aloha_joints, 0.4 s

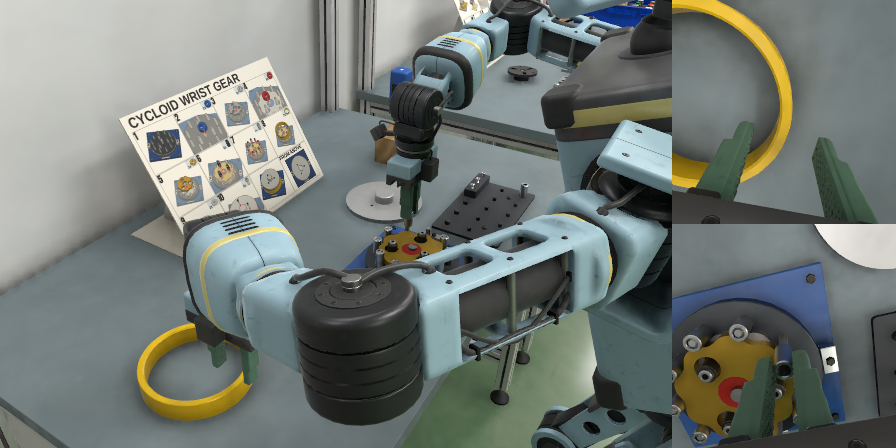R joints 119 18 -107 104 -86 74 -95, 427 -34 92, 0 0 -100, 0 -100 0, 15. L joints 120 70 -113 101 -90 75 -60, 458 431 67, 0 0 -100, -100 0 0, 47. Torso joints 456. Base. Camera 12 855 688, 46 -70 -54, -84 -54 0
[2.088, 1.223, -1.976, 1.765, -1.568, 1.307, -1.041, 0.43, 2.074, 0.310, -1.867, 1.821, -1.492, 1.297, -1.662, 0.14, 0.456, 0.000, 0.000, 0.000]

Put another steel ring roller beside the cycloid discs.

[2.089, 1.223, -1.975, 1.766, -1.568, 1.307, -1.040, 0.43, 2.066, 0.311, -1.872, 1.820, -1.502, 1.290, -1.662, 0.00, 0.456, 0.000, 0.000, 0.000]
